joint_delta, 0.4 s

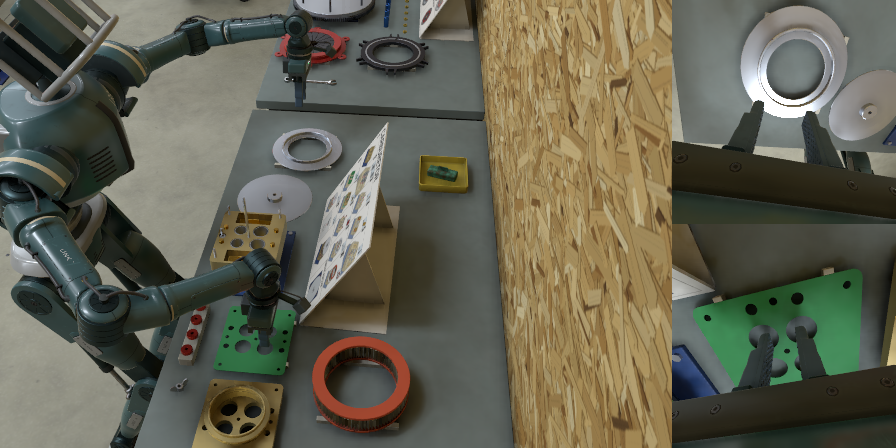R joints 76 46 -89 88 -98 82 -138, 495 -251 850, -4 0 -100, 1 -100 0, 26. L joints 61 70 -48 80 88 -101 8, 456 472 972, 0 -18 -98, 2 -98 18, 43. Torso joints 391. Base. Camera 769 -1126 2019, -10 72 -68, 99 12 -1

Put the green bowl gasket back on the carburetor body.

R492496497495494491495500 B500500500
